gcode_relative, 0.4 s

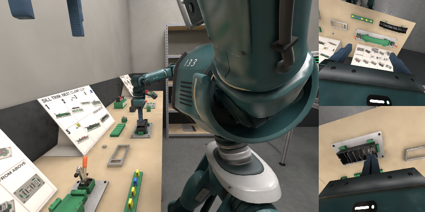R 323 -311 96, 0 0 -100, 1 100 0, 2. L 359 211 456, 0 0 -100, 0 100 0, 110. Base. Camera 193 468 386, 3 -96 -27, -100 -2 -2

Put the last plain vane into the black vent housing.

T1 G91 G1 X-0.3 Y-0.5 Z-3.2 A0.0 B0.0 C0.0 S3.3
